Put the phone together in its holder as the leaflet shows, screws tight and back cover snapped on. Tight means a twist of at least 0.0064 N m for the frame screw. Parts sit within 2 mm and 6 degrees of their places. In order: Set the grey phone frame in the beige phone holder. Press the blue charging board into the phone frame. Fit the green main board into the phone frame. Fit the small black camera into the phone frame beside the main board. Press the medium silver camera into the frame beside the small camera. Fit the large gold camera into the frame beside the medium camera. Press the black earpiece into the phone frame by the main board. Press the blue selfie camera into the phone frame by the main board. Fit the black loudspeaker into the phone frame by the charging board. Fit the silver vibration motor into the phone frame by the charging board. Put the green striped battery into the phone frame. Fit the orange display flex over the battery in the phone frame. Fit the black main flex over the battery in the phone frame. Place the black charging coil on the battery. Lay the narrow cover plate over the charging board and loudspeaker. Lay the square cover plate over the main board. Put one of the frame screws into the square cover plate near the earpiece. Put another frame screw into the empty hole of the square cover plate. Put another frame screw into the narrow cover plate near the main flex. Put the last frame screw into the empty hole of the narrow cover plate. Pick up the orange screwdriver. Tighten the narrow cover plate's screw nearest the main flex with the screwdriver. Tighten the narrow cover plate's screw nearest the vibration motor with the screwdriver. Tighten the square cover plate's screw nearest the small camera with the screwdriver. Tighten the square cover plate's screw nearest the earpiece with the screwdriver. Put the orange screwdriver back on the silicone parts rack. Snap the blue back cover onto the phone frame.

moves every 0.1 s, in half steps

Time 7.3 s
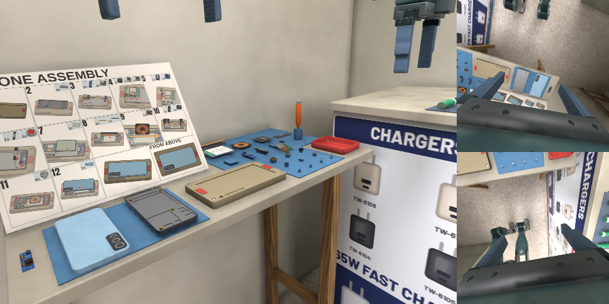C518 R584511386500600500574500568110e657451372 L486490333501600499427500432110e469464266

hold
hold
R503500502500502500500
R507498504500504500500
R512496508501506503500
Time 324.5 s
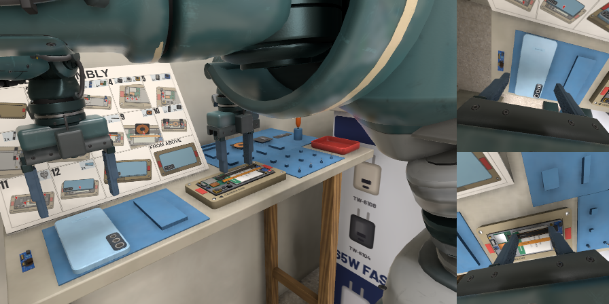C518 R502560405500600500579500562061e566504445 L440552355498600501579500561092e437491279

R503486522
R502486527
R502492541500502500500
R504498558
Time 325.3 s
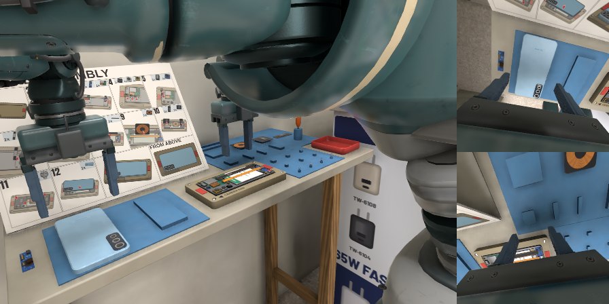C518 R503558425500600500580500561061e575502449 L440552355499600501579500561092e437491279

R505502566
R505502566
R505502566
R507502565500502500500
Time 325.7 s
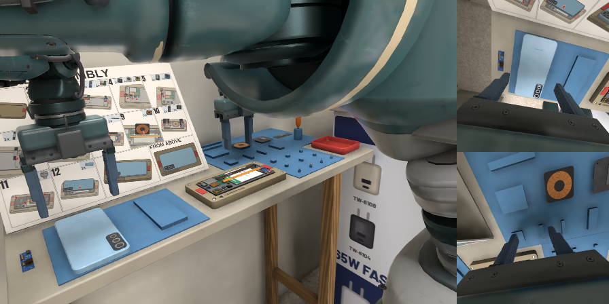C518 R505558439500600500580500560061e579501451 L440552355498600501579500561092e437491279

R505502566
R505502566
R505502566
R505504564502502501500
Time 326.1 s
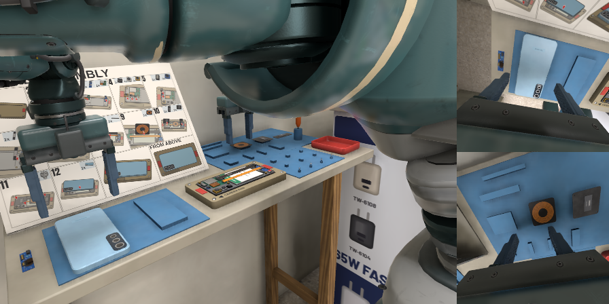C518 R506559453500600500580500560061e581500451 L440552355498600501579500561092e437491279

R504508548
R503512532
R502514524
R502514524
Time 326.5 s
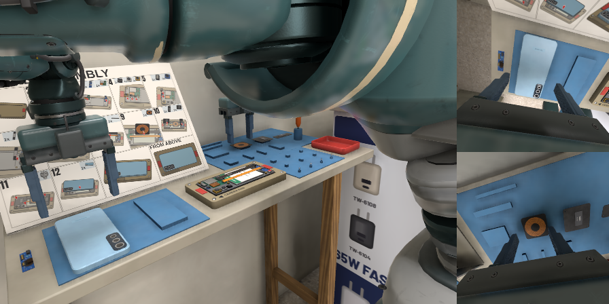C518 R507561462500600500581500559061e581501451 L440552355498600501579500561092e437491279

R502512517
R501508508
R500506503
R500506503
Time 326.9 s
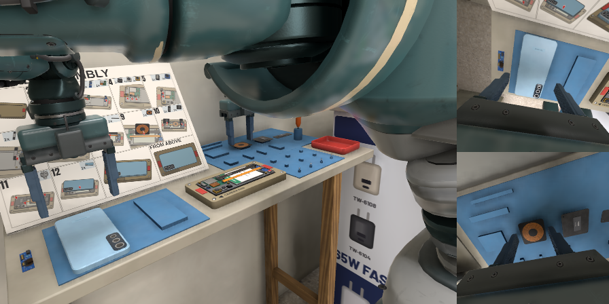C518 R507563464500600500581500559061e580502451 L440552355498600501579500561092e437491279

hold
R500502500
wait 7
R500502500
R499506502
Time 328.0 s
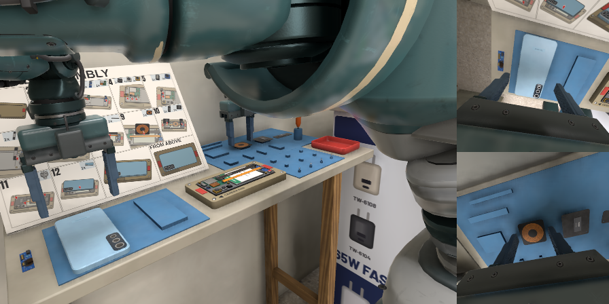C518 R507564464500600500581500559061e580502451 L440552355498600501579500561092e437491279

R499510502
R499508502
R500506500
R500506500
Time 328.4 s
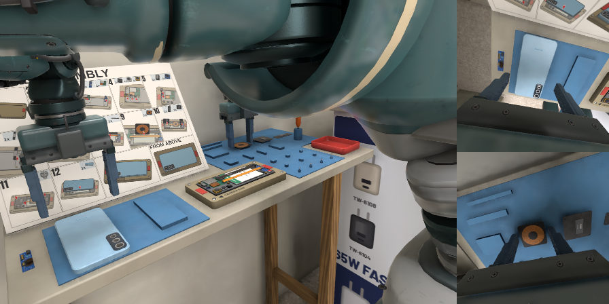C518 R507565464500600500581500559061e580503451 L440552355498600501579500561092e437491279

hold
hold
hold
hold
R501500498500500500486
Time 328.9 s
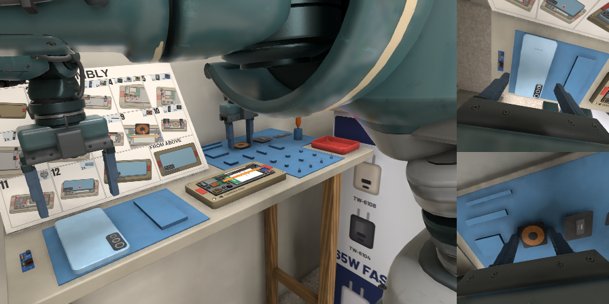C518 R507566464500600500581500559060e580503450 L440552355498600501579500561092e437491279

hold
hold
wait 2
R499500502500500500494
hold
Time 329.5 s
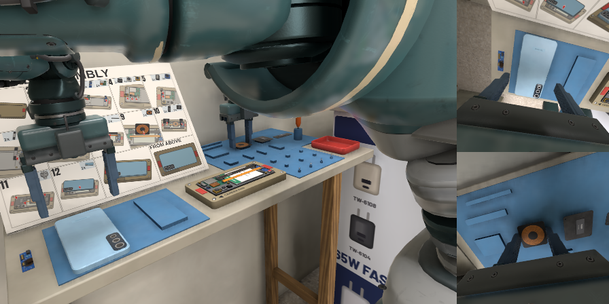C518 R507566464500600500581500559051e580503450 L440552355498600501579500561092e437491279

R500500500
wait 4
R500496500
R500492500
R500490500
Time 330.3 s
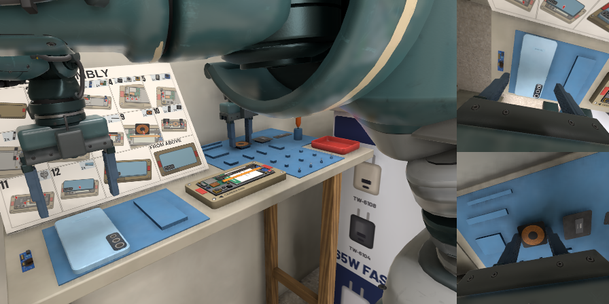C518 R507565464500600500581500559051e580503451 L440552355498600501579500561092e437491279

R500490500
R499486494
R497484488
R498482483
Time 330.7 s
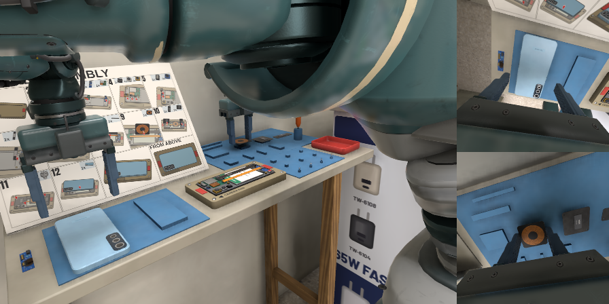C518 R507562463500600501581500559051e580502451 L440552355498600501579500561092e437491279

R499482484
R501484486
R500486480
R498490463
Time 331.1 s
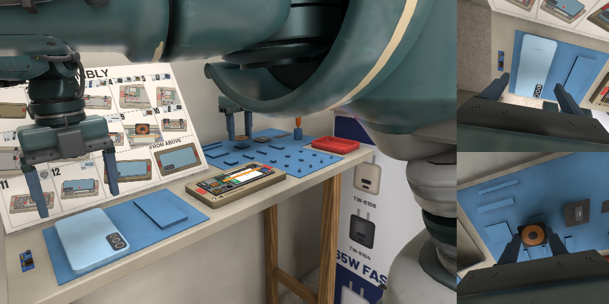C518 R507558459499600501581500559051e581500451 L440552355498600501579500561092e437491279

R498496446498498499500
R498500439
R498500436
R497500438
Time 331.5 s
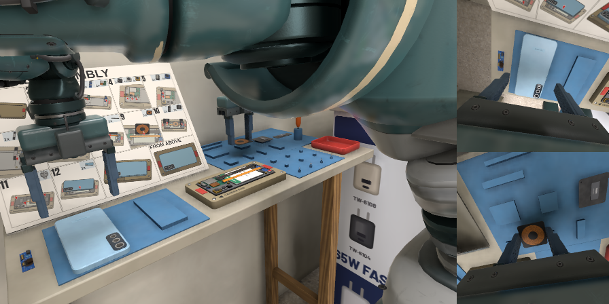C518 R506558446500600500580500560051e581500451 L440552355499600501579500561092e437491279

R497502440500498500500
R496502442
R495500439
R495498439
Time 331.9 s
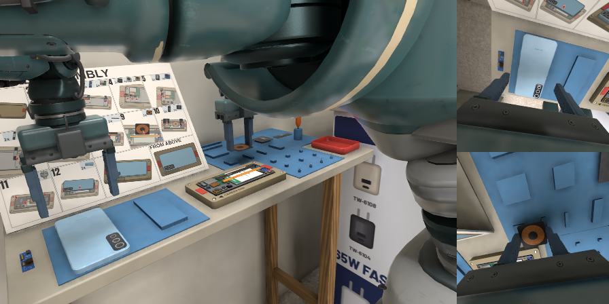C518 R505558433500600500580500560051e579501450 L440552355499600501579500561092e437491279

R498500439
R498500436
R498502436500498500500
R497500438
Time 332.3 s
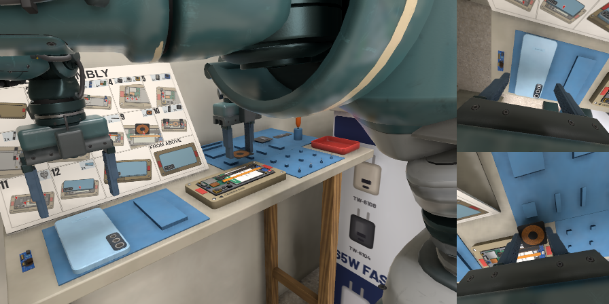C518 R505558421500600501579500561051e575502449 L440552355498600501579501561092e437491279

R497500440
R495500439
R497502440498498499500
R497504453
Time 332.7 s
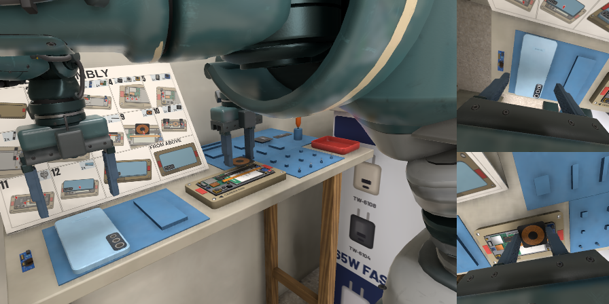C518 R504558408500600500579500561051e569503447 L440552355498600501579501561092e437491279

R498504469
R498504476
R498506479
R498506486
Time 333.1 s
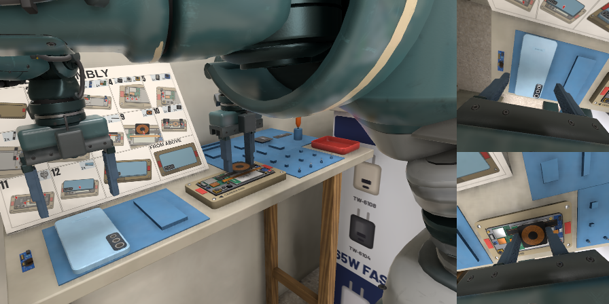C518 R504560402500600500579500562051e566504445 L440552355498600501579500561092e437491279

R499504494
R500504497
R500506497
R500506497
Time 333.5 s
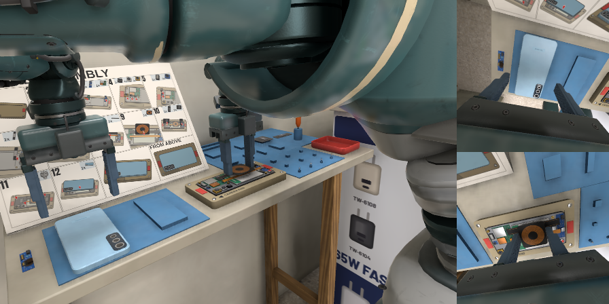C518 R503561401500600500579500562051e566505444 L440552355498600501579500561092e437491279

R500506500
hold
hold
R500500500502500501500
